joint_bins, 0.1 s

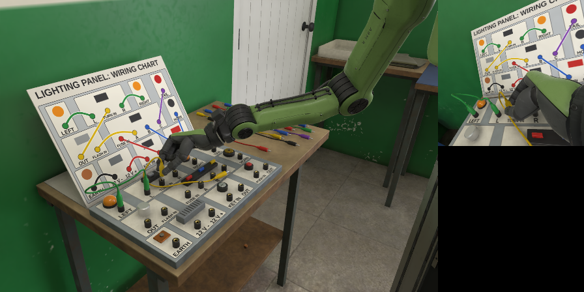R joints -6 25 90 -26 93, 541 -331 890, 67 41 -62, 53 -85 1, 0, tips 15 37 124, 16 58 125, 7 45 63, -11 43 56. Torso joints 819. Camera 588 395 1332, -22 -86 -47, -97 25 1

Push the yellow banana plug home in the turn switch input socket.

128 128 127 129 128 0 128 128 128 128 128 128 128 128 128 128 128 128 128
